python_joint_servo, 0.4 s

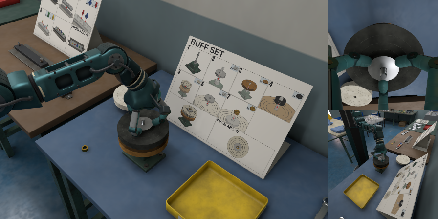R joints -12 18 80 -15 -60 -156, 541 76 131, 0 1 -100, -99 15 0, 48, tips 0 -32 138, 28 16 137, -29 17 138. Torso joints 843. Base. Camera 384 -525 726, 26 71 -65, 94 -33 2
arm.servo_j([-0.215, 0.307, 1.392, -0.264, -1.047, -2.720])
arm.gripper.move(0.048)
arm.move_thumb(0.000, -0.032, 0.138)
arm.move_index(0.028, 0.016, 0.137)
arm.move_middle(-0.029, 0.017, 0.138)
torso.move(0.843)
base.move(0.000, 0.000, 0.000)

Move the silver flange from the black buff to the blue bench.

arm.servo_j([-0.216, 0.307, 1.409, -0.265, -1.066, -2.726])
arm.gripper.move(0.032)
arm.move_thumb(0.000, -0.022, 0.134)
arm.move_index(0.013, 0.008, 0.130)
arm.move_middle(-0.014, 0.009, 0.132)
